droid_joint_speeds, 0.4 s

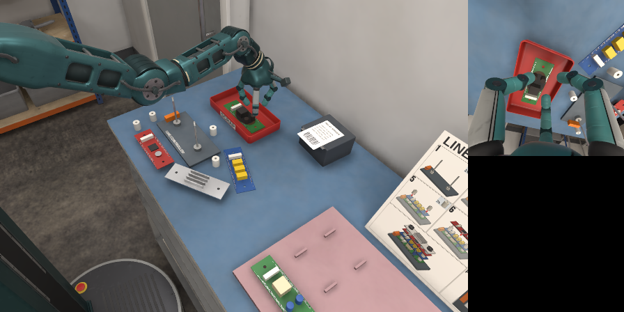R joints -14 46 50 -12 -58 -162, 668 125 105, -1 -1 -100, -100 2 0, 44, tips 0 -30 152, 26 15 152, -26 15 152. Torso joints 782. Base. Camera 236 -590 790, 30 60 -74, 89 -45 -1

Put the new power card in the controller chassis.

[0.00, 0.01, -0.02, 0.00, 0.01, 0.00, 0.71, 0.000, 0.000, 0.000, 0.000, 0.000, 0.000, 0.000, 0.000, 0.000, 0.000, -0.083, 0.009, -0.545]
